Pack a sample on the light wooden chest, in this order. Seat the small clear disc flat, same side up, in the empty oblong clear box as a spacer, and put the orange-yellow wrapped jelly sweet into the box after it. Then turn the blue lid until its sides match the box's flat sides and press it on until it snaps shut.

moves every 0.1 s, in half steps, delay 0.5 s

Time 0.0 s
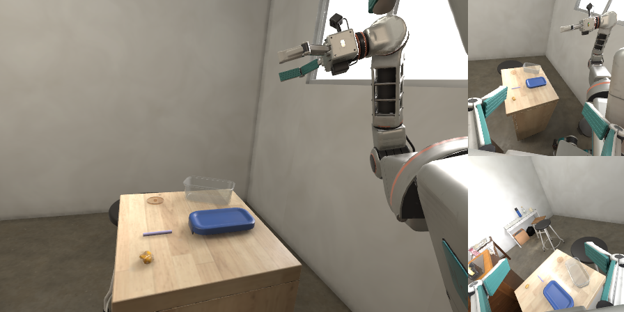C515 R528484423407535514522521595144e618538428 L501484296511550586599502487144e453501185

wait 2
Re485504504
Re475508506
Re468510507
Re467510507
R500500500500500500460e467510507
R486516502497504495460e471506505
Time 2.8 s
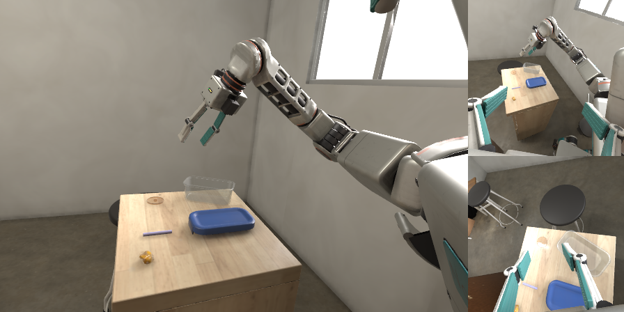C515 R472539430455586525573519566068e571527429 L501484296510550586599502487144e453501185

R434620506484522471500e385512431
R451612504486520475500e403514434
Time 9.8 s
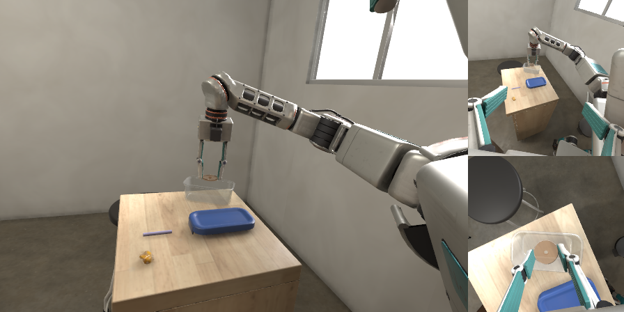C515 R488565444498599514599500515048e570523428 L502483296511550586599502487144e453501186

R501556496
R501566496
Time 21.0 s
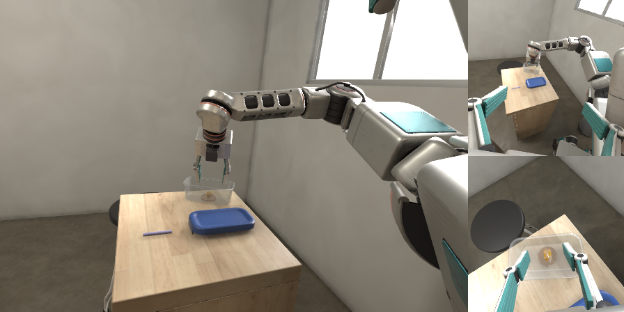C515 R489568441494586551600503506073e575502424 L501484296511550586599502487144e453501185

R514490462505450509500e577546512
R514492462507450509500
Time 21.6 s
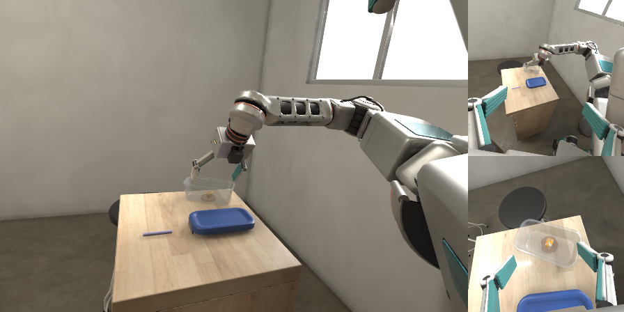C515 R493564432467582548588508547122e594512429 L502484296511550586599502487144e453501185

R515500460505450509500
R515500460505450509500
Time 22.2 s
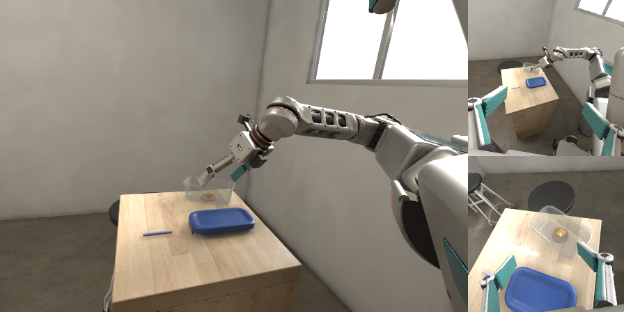C515 R496563423445577533561509579122e611522429 L501484296511550586599502487144e453501185

R515512460505450509500
R514514462505450509500
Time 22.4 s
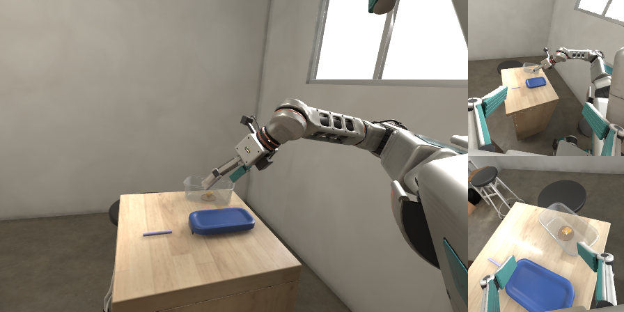C515 R497563419439575526549509587122e617526428 L501484296511550586599502487144e453501185

R516518464505450509500
R513522468505450509500
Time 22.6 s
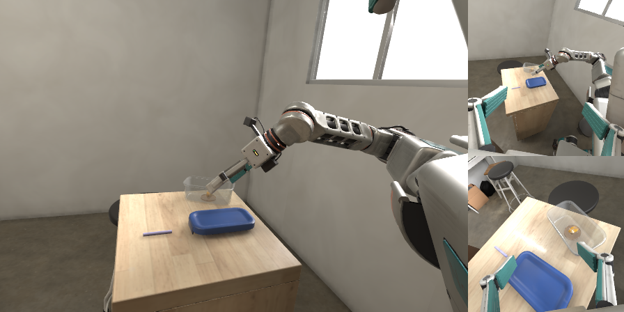C515 R499564416434573518535508593122e622530427 L501484296511550586599502487144e453501185

R513528472505450507500
R510532477507448507500
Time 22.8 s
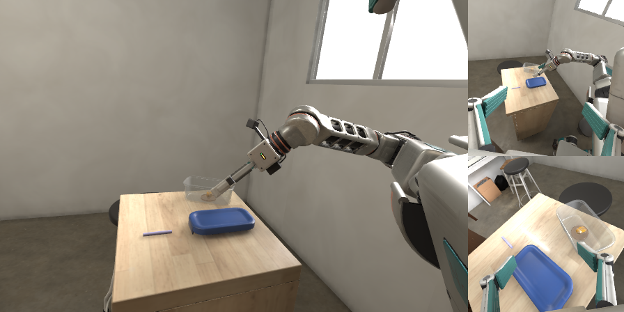C515 R500565413431571510522508597122e626533426 L501484296511550586599502487144e453501185

R507536483507450509500
R504534486505456509500
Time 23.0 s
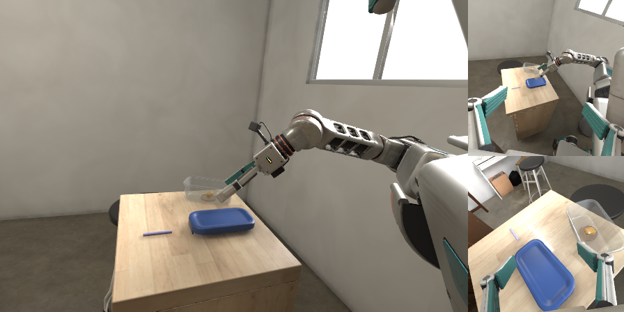C515 R501566410428570501508506599122e630535424 L501484296511550586599502487144e453501185

R503528492503464507500
R501518496501476504500
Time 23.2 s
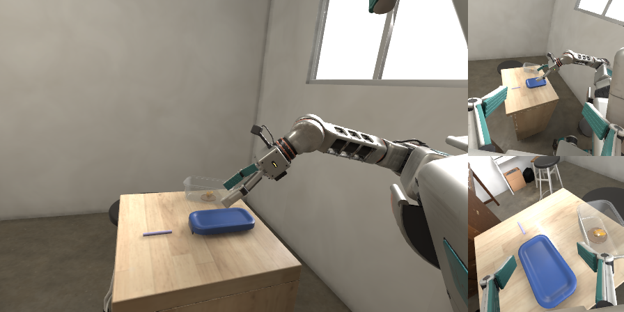C515 R502568407427568492494505600122e632537423 L501484296511550586599502487144e453501185

R500510498
Re498506500
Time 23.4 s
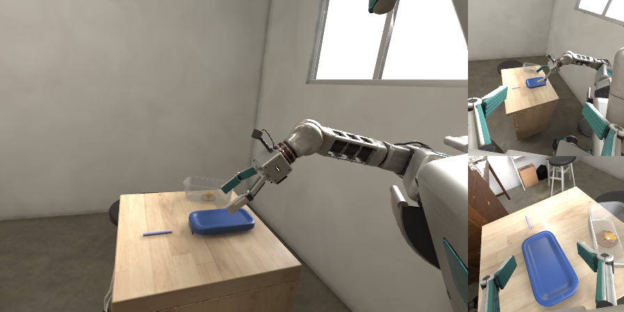C515 R503571406428567483480502598122e634538422 L501484296511550586599502487144e454501185

hold
hold
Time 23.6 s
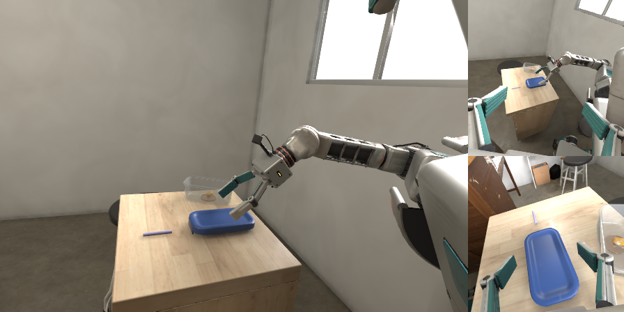C515 R503573405429566476469501595122e634538422 L501484296511550586599502487144e454501185

hold
hold
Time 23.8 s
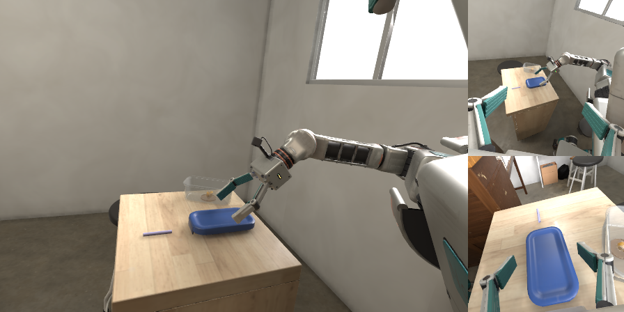C515 R503575405429565473464500593122e634538422 L501484296511550586599502487144e454501185

R494512497
R489524494
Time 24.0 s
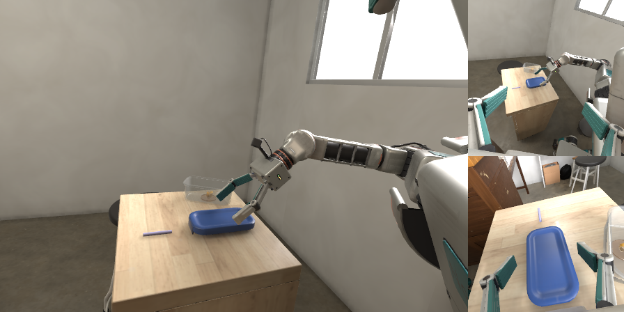C515 R503575405429565472464500593122e634538422 L501484296511550586599502487144e453501185

R489534494
R492536497502500500500
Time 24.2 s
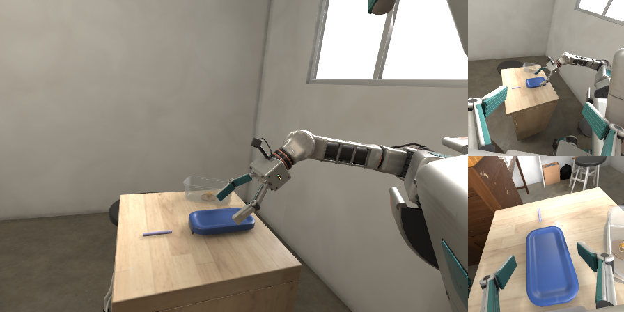C515 R503575405429565472464500593122e634539422 L501484296511550586599502487144e453501186

R496532497
R498526498
R498516500
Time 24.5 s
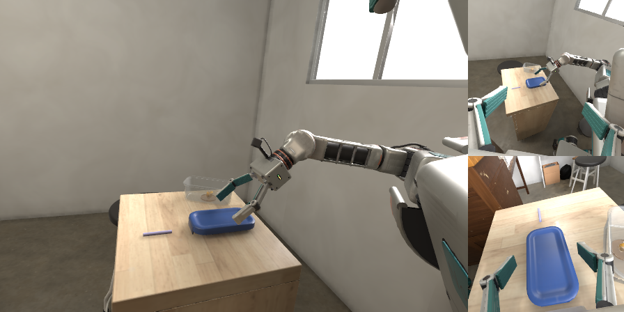C515 R503576404429565472464500593122e633538422 L502484296511550586599502487144e453501186

hold
hold
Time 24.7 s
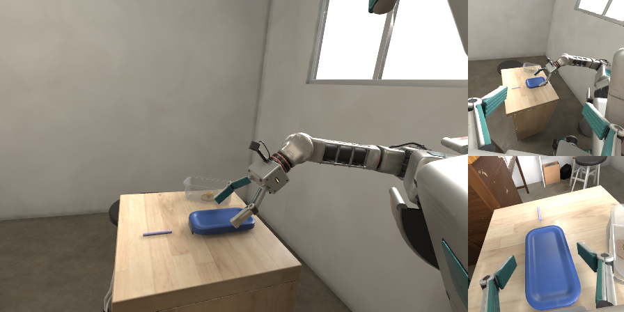C515 R502578404429565472463500593122e632538423 L501484296511550586599502487144e453501186

R500500500500500500464
hold
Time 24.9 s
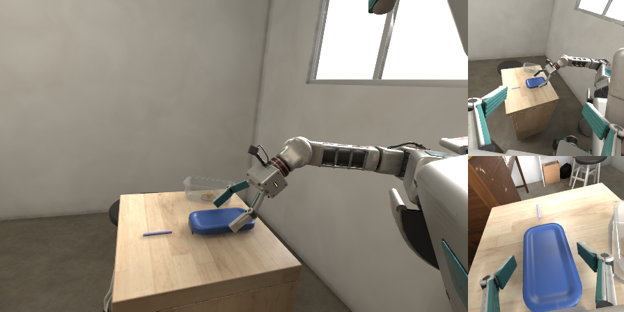C515 R502581404429565472463500593122e632538423 L501484296511550586599502487144e453501186

hold
hold
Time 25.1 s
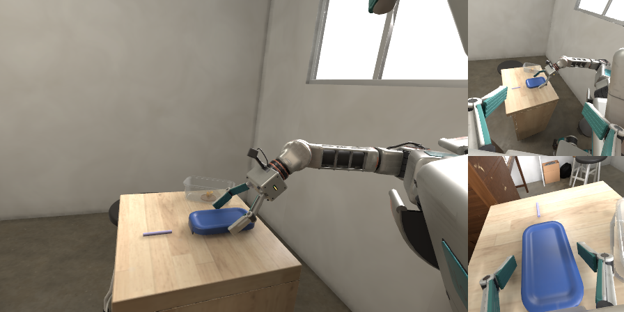C515 R501582404429565473463500593122e632538423 L501484296511550586599502487144e453501186

hold
hold
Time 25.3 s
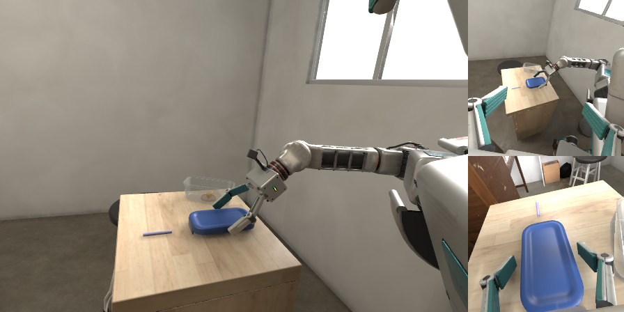C515 R501582404429565473463500593122e632538423 L501484296511550586599502487144e453501186

hold
hold
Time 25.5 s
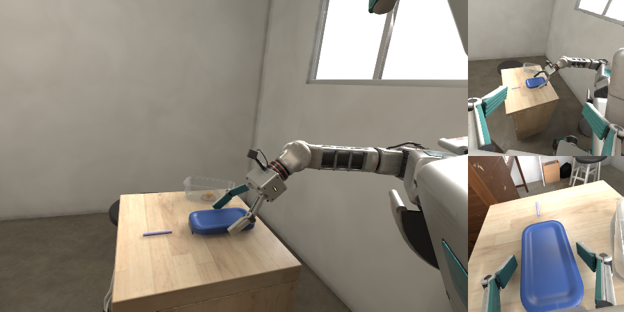C515 R501582404429565473463500593099e632538423 L501484296511550586599502487144e453501186

R499474506502506498500
R496448512505514497500
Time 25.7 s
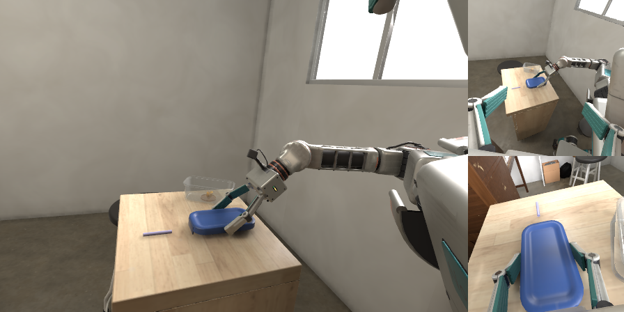C515 R501582404429565473463500593097e632538423 L501484296511550586599502487144e453501186

R489420531507524495500
R482408550509530493500
R472412574511534494500
R465422592511534492500
R459438605511534492500
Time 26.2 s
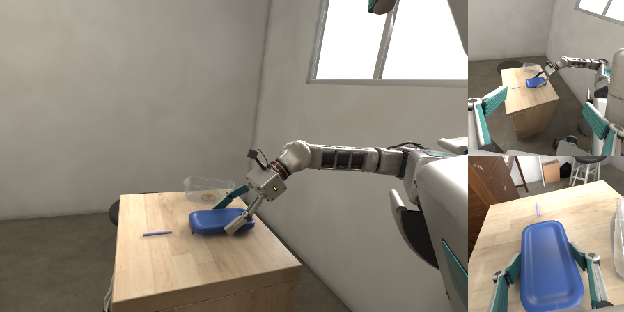C515 R501581404429566474465499594097e632538423 L501484297511550586599502487144e453501186

R458454613511536494500
R457472617511536494500
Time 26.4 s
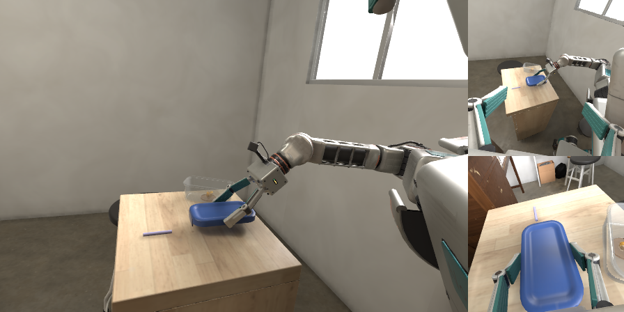C515 R501574406429567480471498596097e631536424 L502484296511550586599502487144e453501186

R458490613511534494500e447466516
R464508596511530494500e453472513
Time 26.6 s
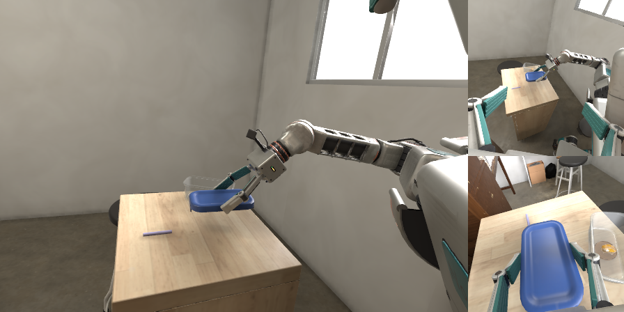C515 R498567413429569488480496598097e627534425 L501484296511550586599502487144e453501186

R474522573511524496500e466478509
R485522544
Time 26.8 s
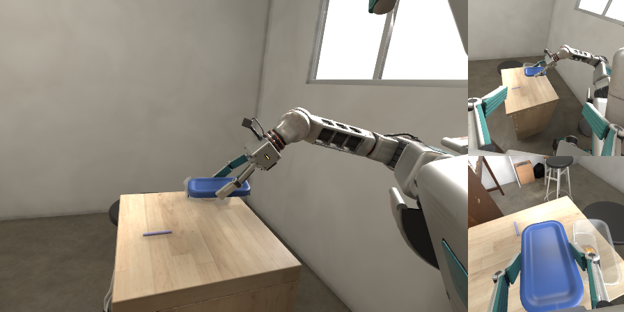C515 R495562421430571497489493599097e623531427 L501484296511550586599502487144e453501186

R493514521504508499500
hold
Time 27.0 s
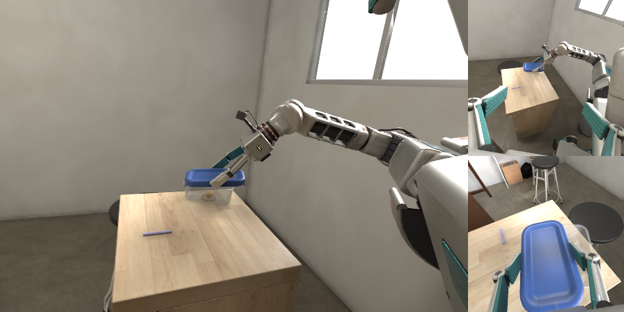C515 R492560430431572506498491600097e618528428 L501484296510550586599502487144e453501185

hold
hold
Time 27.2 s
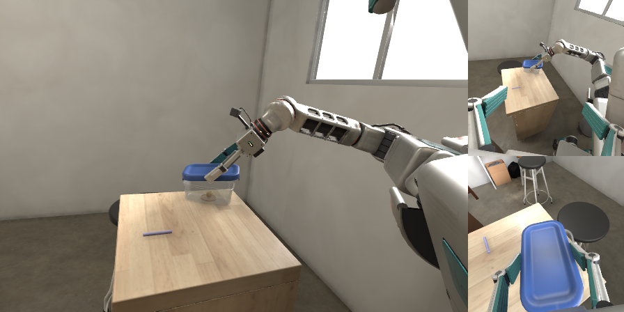C515 R489560438433573513506488599097e615526429 L501484296510550586599502487144e453501185

hold
R500504500
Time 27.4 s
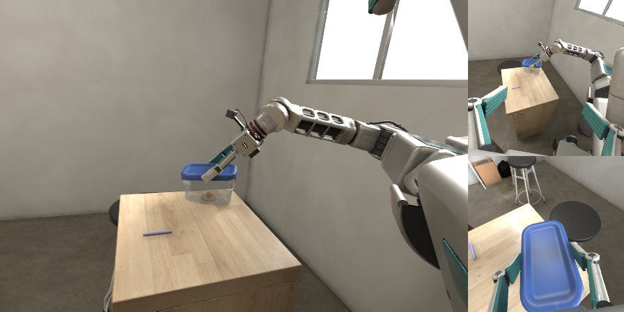C515 R487562442434573517510486598097e614526429 L501484297511550586599502487144e453501186

R500506500
R500512500
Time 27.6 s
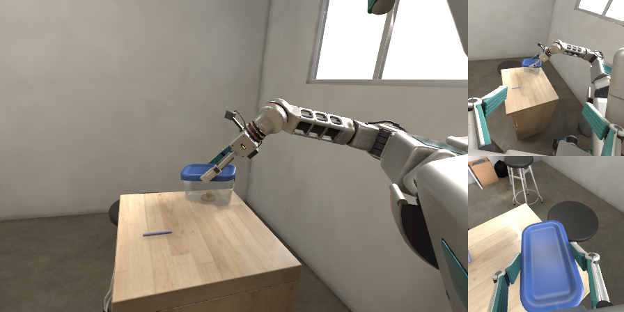C515 R487563442435573518511486598097e614525429 L502484296510550586599502487144e453501185

R500516500
R500516500
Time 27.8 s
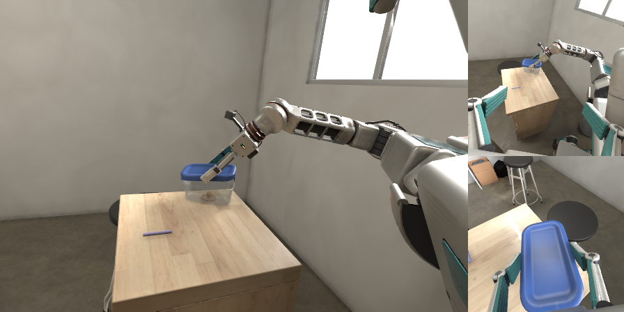C515 R487563442435574518511486598097e614525429 L501484296511550586599502487144e453501185

R502516498500500502500
R500514498
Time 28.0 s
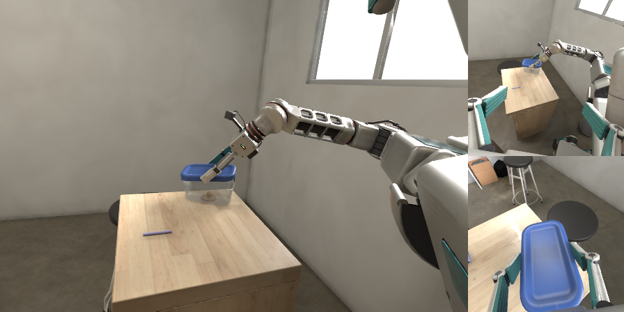C515 R487563442435574518511486598097e614525429 L501484296511550586599502487144e453501185

R500514500
R500514500
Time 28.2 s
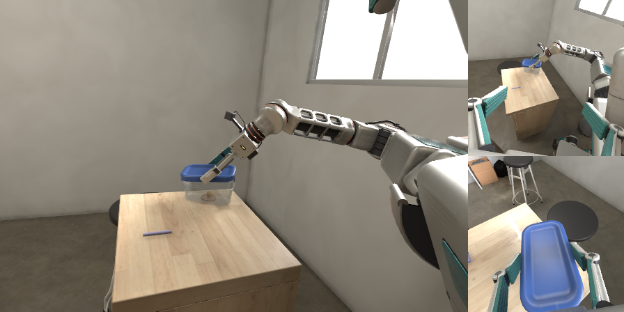C515 R487564442435574518511486598097e614526429 L501484296511550586599502487144e453501185

R504512503
R508508503
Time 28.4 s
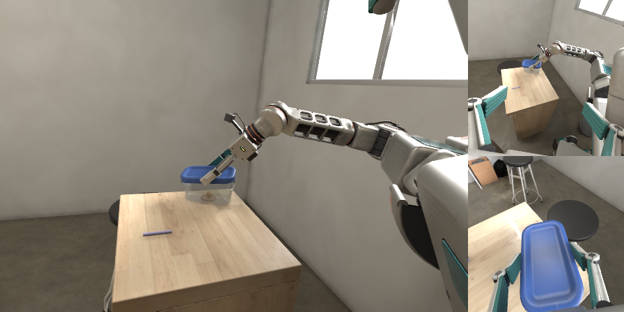C515 R487565442435574518511486598097e614526429 L501484296511550586599502487144e453501185

R511504506
R511502506498500500500
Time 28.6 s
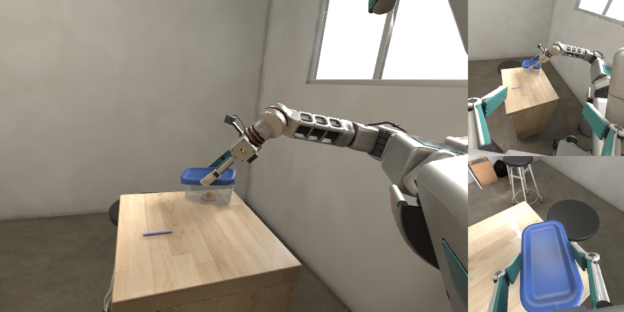C515 R487566442434573518511486598097e614527429 L501484296511550586599502487144e453501185

R509504506495500503500
R507508505493500507500
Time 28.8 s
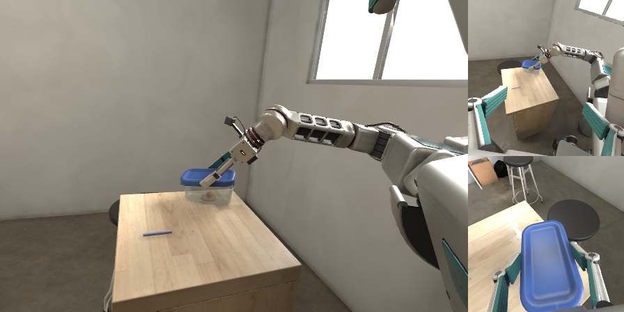C515 R487568442434573518511486598097e614527429 L501484296511550586599502487144e453501185

R507510505490500513500
R507512505488500514500
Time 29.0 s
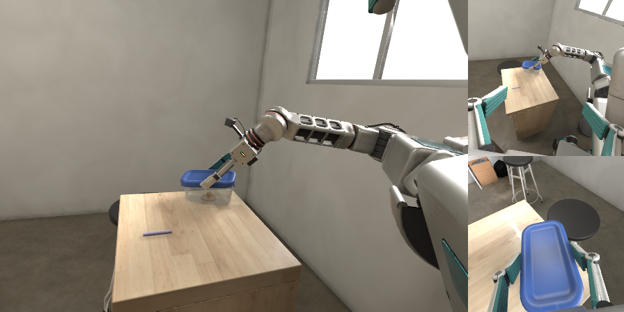C515 R488568442434573518511486598097e615527429 L501484296511550586599502487144e453501185

R505512505488500514500
R505512505488500514500
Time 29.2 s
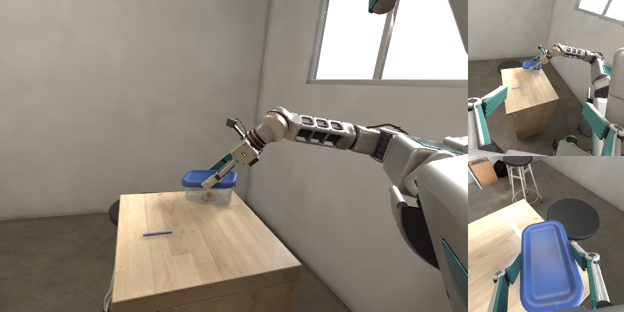C515 R489568443434573518511486598097e616528429 L501484296511550586599502487144e453501185

R506512503488500514500
R504512503
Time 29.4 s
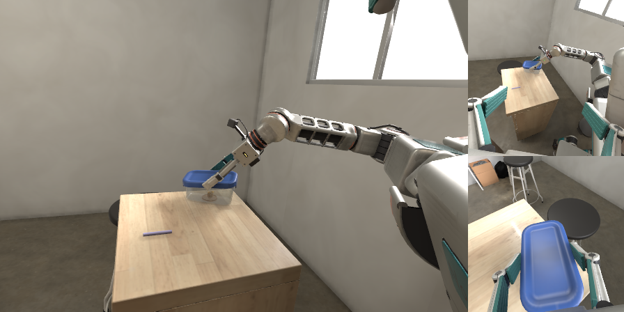C515 R489569443433572516511488599097e618529428 L501484296511550586599502487144e453501185

R504510503
R500510500498500502500
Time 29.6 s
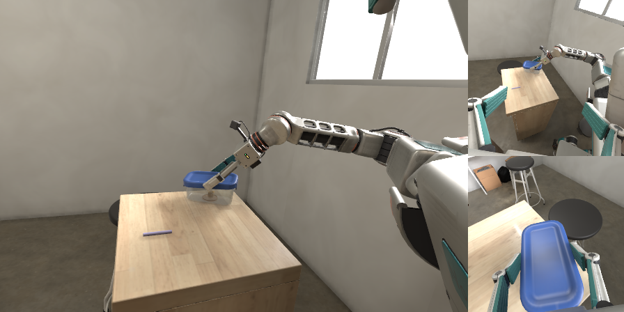C515 R490570443430570514512492599097e620531428 L501484296511550586599502487144e453501185

R500510500
R500514500
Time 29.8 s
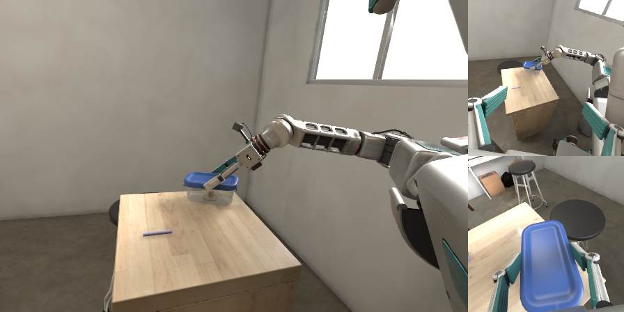C515 R490571444427567511512496599097e622532427 L501484296511550586599502487144e453501185

R500516500
R500518500
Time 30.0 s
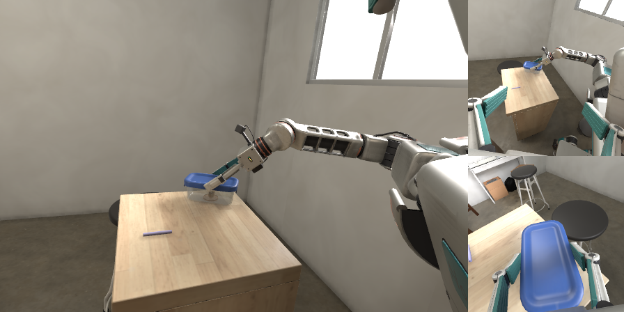C515 R490572444425565510512499599097e623533427 L501484296511550586599502487144e453501185

R500520500
R502522500
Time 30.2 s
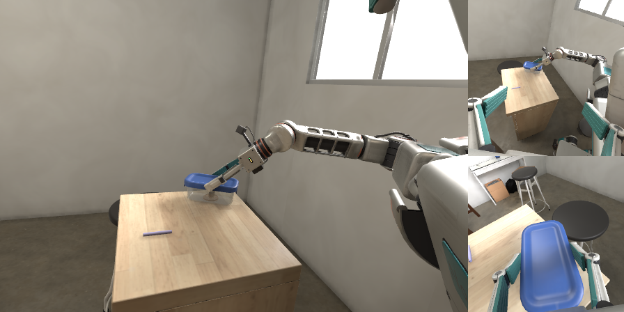C515 R490572444425565510512499599097e623532427 L501484296511550586599502487144e453501185

R502526500
R500502502498500498500
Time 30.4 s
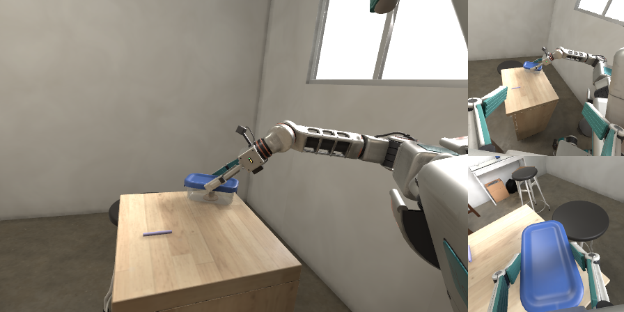C515 R490572444424565510512499599097e623533427 L502484296511550586599502487144e453501185

hold
L499500504
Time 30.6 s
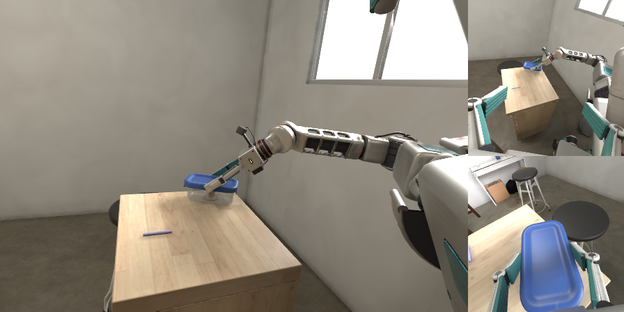C515 R490572444424564510512499599097e624533426 L502484296511550586599502487144e453501185

hold
hold
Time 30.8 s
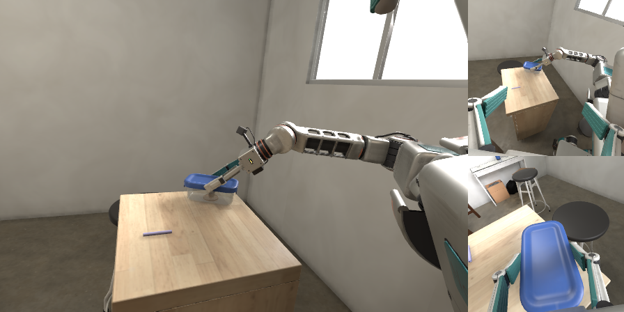C515 R490572444424564510512499599097e624533426 L502484296511550586599502487144e453501185

L500500500
R500502500
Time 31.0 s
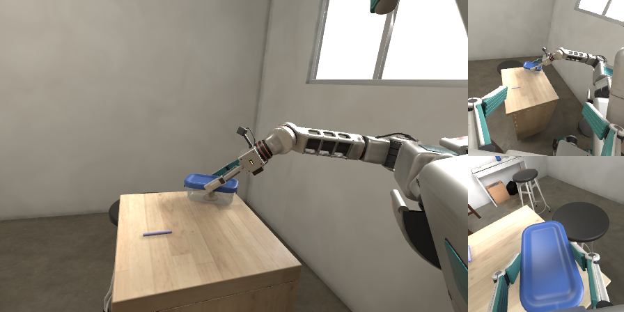C515 R490572444424564510512499599097e624533426 L501484296511550586599502487144e453501185

R502500500
R502496500
